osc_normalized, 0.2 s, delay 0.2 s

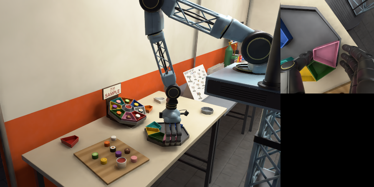R 400 102 38, -2 1 -100, -73 68 3, 91, tips 0 -58 176, 30 55 178, 0 56 178, -30 56 178. Camera -190 1100 717, 59 -73 -34, -77 -64 1

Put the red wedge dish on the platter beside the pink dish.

[-0.004, 0.008, 0.000, 0.000, 0.000, 0.000, -0.18, 0.000, 0.000, 0.000, 0.000, 0.000, 0.000, 0.000, 0.000, 0.000, 0.000, 0.000, 0.000]
